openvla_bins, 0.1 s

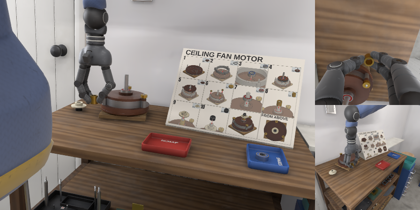R -213 -26 1025, -6 96 26, -97 -12 21, 12, tips 0 -18 175, 15 17 177, -15 17 178. Base. Camera 350, 7 -96 -26

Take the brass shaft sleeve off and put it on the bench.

125 142 128 128 128 128 0 128 128 128 128 128 128 128 128 128 128 128 128
